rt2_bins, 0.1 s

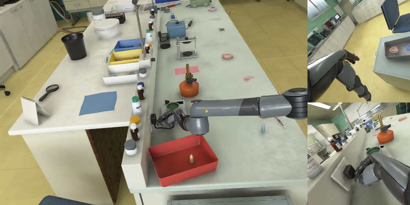R 544 -839 56, 56 -71 -43, -80 -60 -3, 0, tips 17 38 124, 24 52 124, 6 55 125, -13 40 67. L 605 -11 261, 0 0 -100, -100 0 0, 96, tips 17 13 122, 29 -106 123, 6 -107 125, -18 -107 121. Camera 1103 -116 792, -49 -66 -56, -73 67 -14

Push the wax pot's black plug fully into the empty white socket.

0 128 128 128 128 128 128 250 128 128 128 129 129 128 128 128 128 128 128 128 128 129 128 128 128 128 0 128 128 128 128 128 128 128 128 128 128 128 128
